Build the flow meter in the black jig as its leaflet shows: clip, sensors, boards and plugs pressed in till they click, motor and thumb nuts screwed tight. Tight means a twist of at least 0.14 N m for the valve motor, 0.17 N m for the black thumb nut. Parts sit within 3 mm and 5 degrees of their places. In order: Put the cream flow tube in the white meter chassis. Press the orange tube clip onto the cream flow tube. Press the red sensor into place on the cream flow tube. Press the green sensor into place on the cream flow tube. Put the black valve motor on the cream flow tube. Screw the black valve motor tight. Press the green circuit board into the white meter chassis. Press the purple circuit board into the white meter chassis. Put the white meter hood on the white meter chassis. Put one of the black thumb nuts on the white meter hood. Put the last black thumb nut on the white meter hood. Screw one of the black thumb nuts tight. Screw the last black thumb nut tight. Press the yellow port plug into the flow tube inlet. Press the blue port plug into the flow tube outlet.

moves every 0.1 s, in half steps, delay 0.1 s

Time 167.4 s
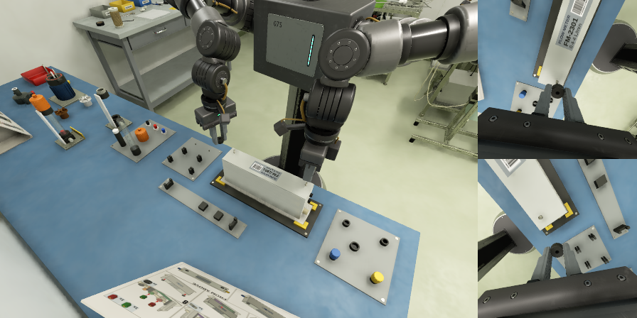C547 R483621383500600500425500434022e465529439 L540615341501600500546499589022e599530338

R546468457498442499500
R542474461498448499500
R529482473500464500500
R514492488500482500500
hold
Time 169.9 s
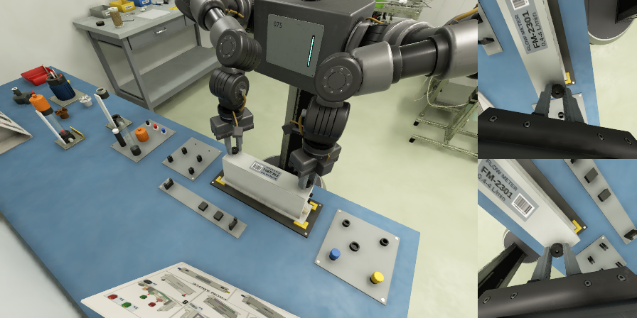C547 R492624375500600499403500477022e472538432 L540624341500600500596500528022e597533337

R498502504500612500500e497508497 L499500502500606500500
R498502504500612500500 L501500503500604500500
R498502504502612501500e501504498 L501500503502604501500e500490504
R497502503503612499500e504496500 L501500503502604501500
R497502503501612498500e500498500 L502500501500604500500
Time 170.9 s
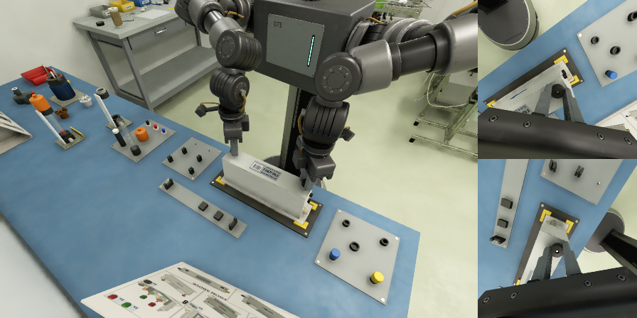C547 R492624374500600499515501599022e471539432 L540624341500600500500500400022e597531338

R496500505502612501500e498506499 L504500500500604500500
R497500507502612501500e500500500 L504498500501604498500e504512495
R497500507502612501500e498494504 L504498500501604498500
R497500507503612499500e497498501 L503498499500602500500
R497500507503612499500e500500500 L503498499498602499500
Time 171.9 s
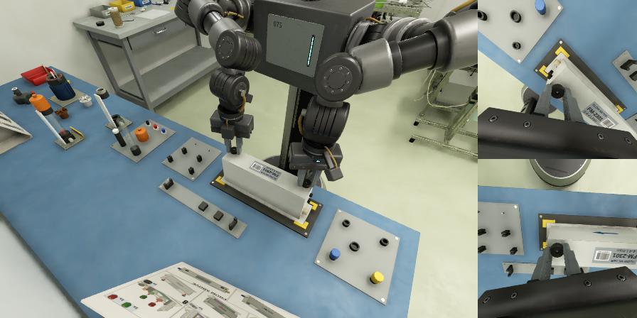C547 R492624374500600499591500459022e471540431 L540624342500600501402500517022e597529339

hold
hold
R500500506502502501514 L503498499498500499514
R500500506502502501509 L503498499498500499509
hold
L500498500500498500500
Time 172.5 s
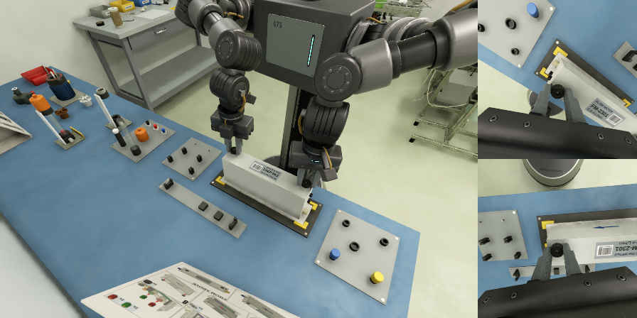C547 R492624374500600499590500457022e471540431 L541624341500600500402500520035e597529339

hold
hold
hold
hold
R500500500500476500500 L500500500500476500500
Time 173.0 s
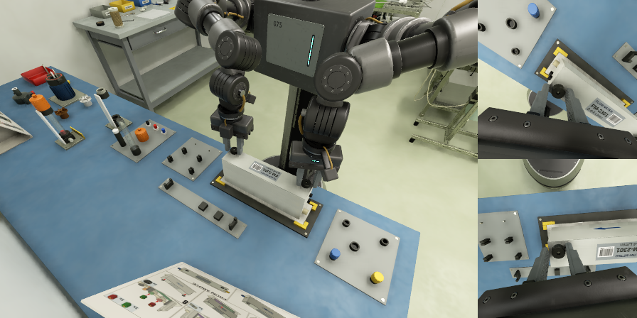C547 R492624375500600500590500456031e471540431 L540624341500600500402500519031e596529339

R500500500500432500500 L500500500500432500500
R499500502501400498500 L500500500500396500500
R501500503500388500500e515470506 L500500500500384500500
R500498500500386500500 L500500500500384500500
R500498500500386500500 L500500500500384500500
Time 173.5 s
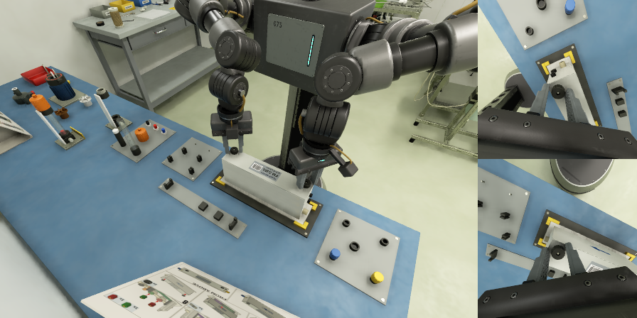C547 R492625375500600500597500525031e473535432 L540624341500600501414500450031e597532337

R500498500500386500500 L500500500500382500500e502506496
R500500500500386500500 L499500502498382499500
R499500502500388500500e510486502 L499500502498384499500
R499500502500386500500e501496503 L499500502500384500500
R500500500500386500500e497500503 L500498500500384500500
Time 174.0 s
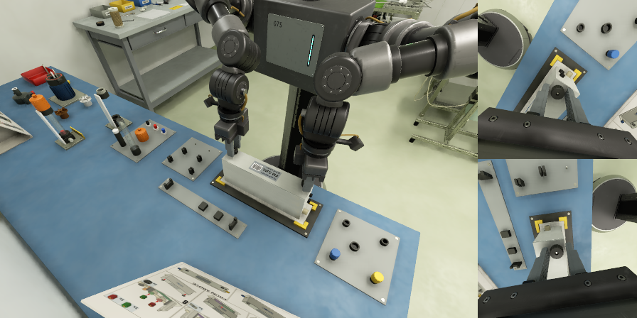C547 R492624375500600500530500595031e476531433 L540624341500600500500500400031e598534336

R500500500500386500500e500500500 L500500500500384500500
R500500500500386500500e500500500 L500500500500382500500
R502500501500386500500e500500500 L500500500500382500500
R502500501500386500500e500500500 L500500500500384500500
R500500500500386500500e500500500 L500500500500384500500e497498501
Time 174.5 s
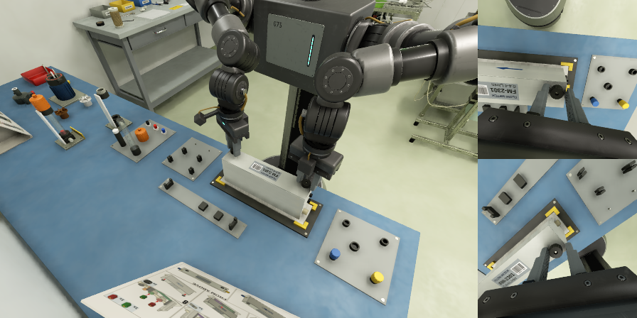C547 R492624375500600500435500576031e476530433 L540624341500600500586500449031e598537335

R500500500500386500500e502498501 L499500502500382500500e496486505
R500498500500388500500e500500500 L499498502500384500500
R499498502500386500500e500500500 L501498503500382500500
R499500502500386500500e496504500 L502500501501384498500
R500500500500386500500e498502499 L500502500501384498500
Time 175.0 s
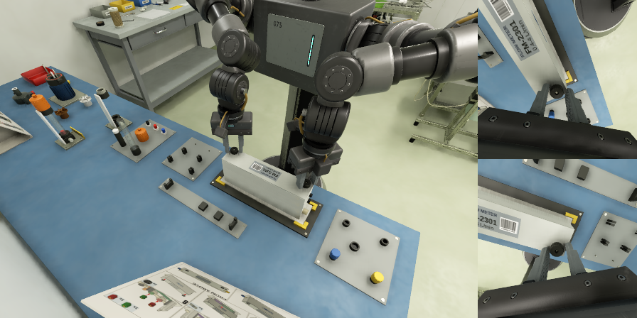C547 R492624375500600500401500485031e476530433 L540624341500600500588500548031e598536336

R500500500500386500500e500500500 L498500499500384500500
R500500500500386500500e500500500 L500498500500384500500e498488504
R499500502500386500500e498502499 L502500501500384500500
R499500502500388500500e500500500 L500498500500384500500
R499500502500386500500e502498501 L499500502500382500500
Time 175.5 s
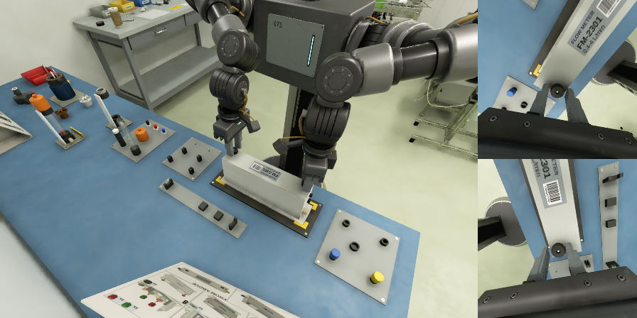C547 R492624375500600500460500408031e476531433 L540624341500600500504500600031e598536336

R501500498500386500500e503500499 L500500500500382500500
R501500498500384500500 L500500500500382500500
R500500500500410500500 L500500500500406500500e498502499
R499498502500452500500 L500500500500450500500
hold
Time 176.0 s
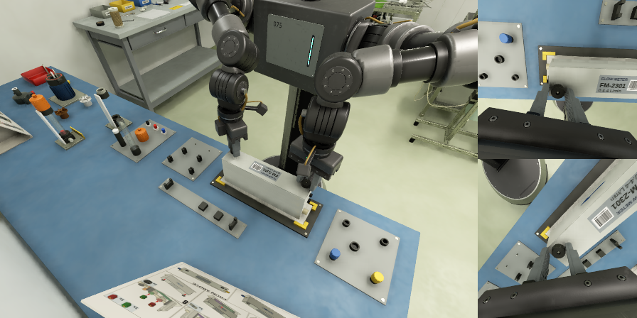C547 R492624375500600500547500412031e478528434 L540624341500600500423500563031e598537335

L499500502
R500500500500502500483 L499500502500502500483
hold
hold
hold
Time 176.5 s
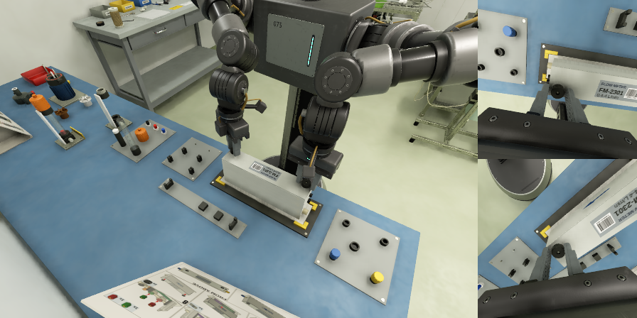C547 R492624375500600500548500412022e478528434 L540624341500600500422500562022e598537335

hold
hold
R498500504502524501490 L502498501500524500500
R498500504502570501500 L502498501500568500490
R498500504500604500500 L502498501499604497500
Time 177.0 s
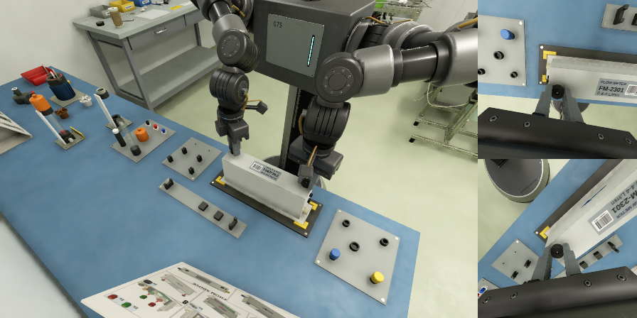C547 R492624375500600500529500404021e477530433 L540624341499600500436499577021e599537335

R498500506500616500500 L502498501499618497500e496488505
R498500506502620501500 L502498501500618500500
R498500506502620501500 L502498501500618500500e498486506
R498500506500620500500 L503498499500618500500
R498500506501618498500 L503498499498618499500
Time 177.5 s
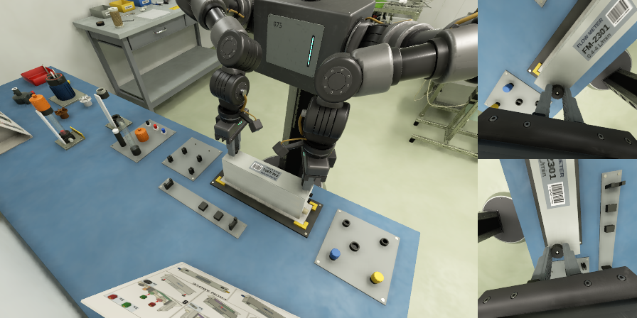C547 R492624374500600499433499425021e472537432 L540624341500600501533499594021e598535336

R498500506503620499500e491518496 L503498499498620499500e498490504
R498500506503620499500e498504499 L503498499498620499500
R500500506502620501500 L502498501498618499500
R500500506502620501500e498504499 L502498501500618500500e500490506
R500500506503618499500e502496501 L503498499500618500500
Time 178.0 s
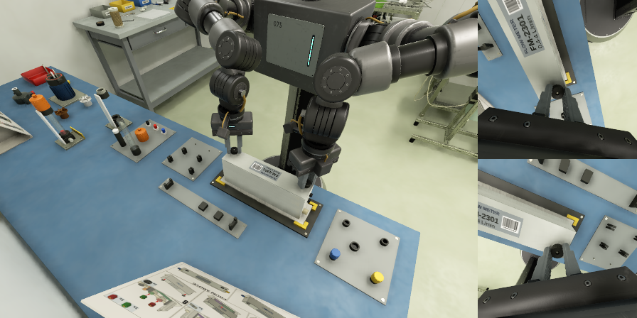C547 R492624374500600499402500520021e471540432 L540624341500600500598500519021e597532337

R500500506503618499500e504494502 L502498501500618500500
R500500506502618501500e499500502 L502498501499618502500
R500500506500620500500e497500501 L502498501499618502500e505504498
R500500506501618498500e498500499 L502498501500618500500
R500500504503620499500e500502500 L503498499500618500500
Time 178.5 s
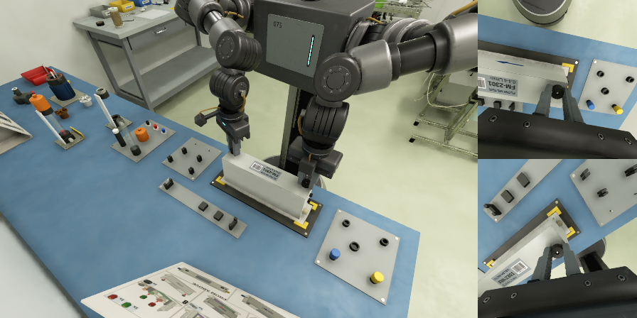C547 R492624375500600499467501594021e471539432 L540624341500600500566500425021e597531338

R500500504503620499500e500502500 L502498501500618500500
R500500504500620500500e500500500 L502498501500620500500
R500500504500618500500e497500501 L502498501500618500500e503502499
R500500504501618498500e500500500 L502498501500618500500e506518492
R500500504503618499500e500500500 L502498501500618500500
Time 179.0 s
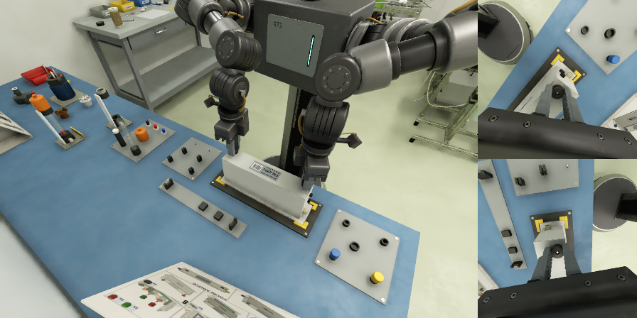C547 R492624375500600499565501576021e471539432 L540624341500600500469500405021e597531338

R500500504503620499500e497502501 L500498500500618500500
R500500504500618500500e500500500 L502498501500616500500
R500500504500620500500 L502498501500618500500
R498500504501620498500e496506500 L502498501500618500500
R498500504501618498500 L502498501501616498500
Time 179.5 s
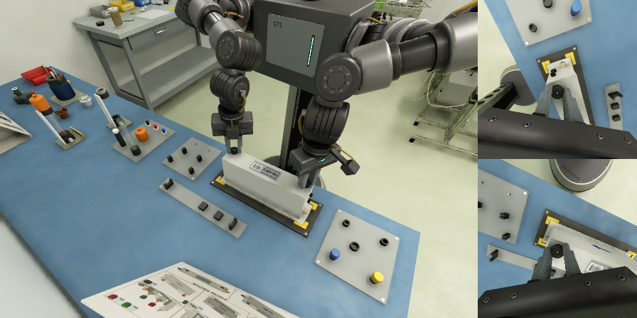C547 R492625375500600500598500482021e471540431 L540624341500600500402500479021e597530338

R498500504500594500500 L502498501500592500500
R498500504500550500500 L502498501500548500500
hold
hold
hold
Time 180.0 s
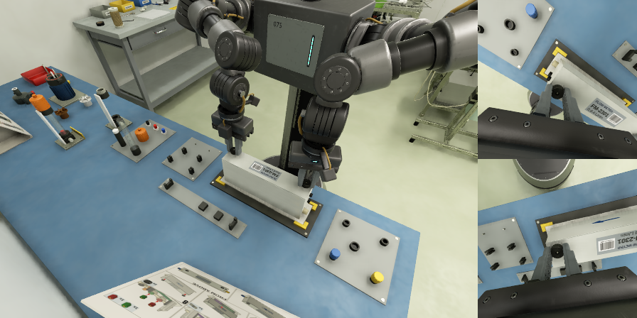C547 R492625375500600500582500443021e470542431 L540624341500600500402500521021e596530339

R498500504500502500514 L502498501500500500514
R498500504500502500510 L502498501500500500511
hold
hold
hold
hold
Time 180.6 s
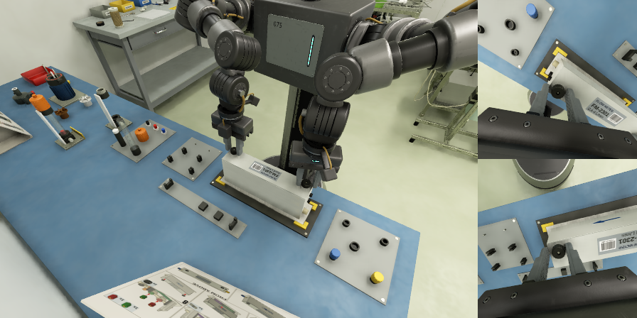C547 R492625375500600500582500443031e470542431 L540624341500600500402500521032e597530339

R499498502500476500500 L500500500500474500500
R499498502500436500500e507480503 L500500500500430500500e501502498
R500500500500406500500 L500500500500396500500
R502500501500392500500 L499500502500384500500
R502500501500392500500e516472504 L500500500500384500500
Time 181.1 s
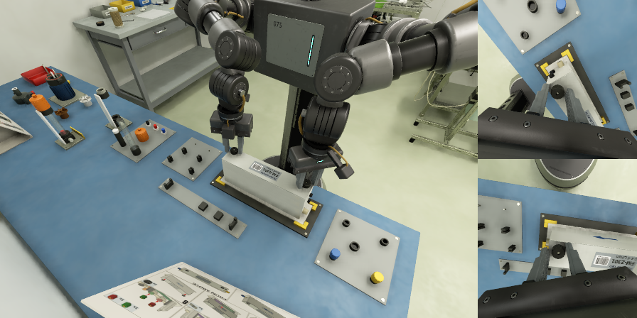C547 R492625375500600500600500496031e471538432 L540624341500600500408500460032e597531338

R500498500500392500500 L500500500500382500500e502506496
R499500502500392500500 L500498500500382500500
R499498502500392500500 L501500503500384500500
R500500500500390500500 L500500500500382500500
R500500500500392500500 L500500500500382500500e501506498
